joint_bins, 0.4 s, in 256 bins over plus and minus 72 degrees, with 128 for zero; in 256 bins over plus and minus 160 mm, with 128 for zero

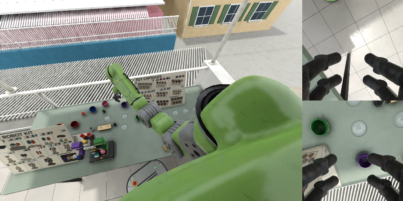R joints -7 18 43 48 126 139 80, 595 -130 200, 0 0 -100, 58 81 0, 43, tips 18 -30 147, 18 30 146, -18 30 147, -18 -30 146. L joints 61 -23 59 72 126 140 13, 258 519 141, 0 0 -100, -62 78 0, 32, tips 18 24 147, 18 -24 147, -18 -24 146, -18 24 147. Torso joints 832. Base. Camera 94 -38 848, 48 -32 -82, -55 -84 0

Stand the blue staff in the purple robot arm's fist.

done
